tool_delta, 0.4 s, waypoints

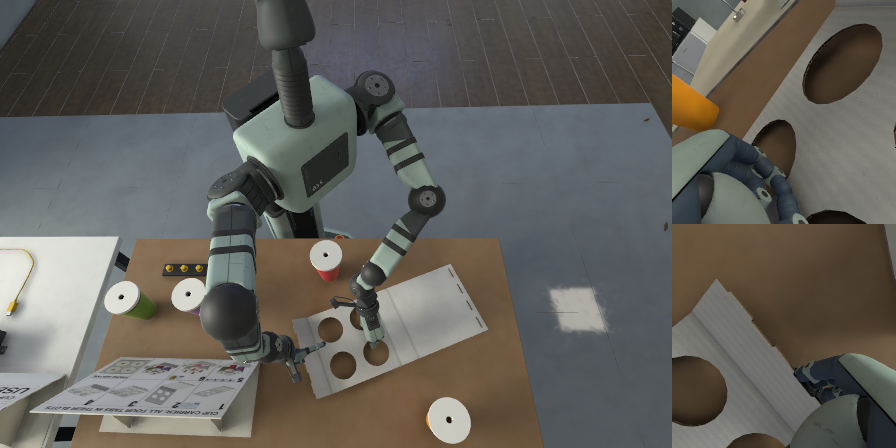R -113 1029 174, 77 56 30, -53 83 -20, 81, tips 13 -10 103, 18 93 103, 3 89 105, -11 90 102. L 43 1106 227, -1 100 -1, -35 1 94, 0, tips 15 -33 86, 17 -43 86, 6 -37 59, -8 -34 53. Base. Camera 1106, -4 87 48, 100 5 0

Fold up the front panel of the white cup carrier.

R502467536480501499500t500500500i500493502 L499504507499499501500t500502503i499496504m500500496r500500497 B500500500
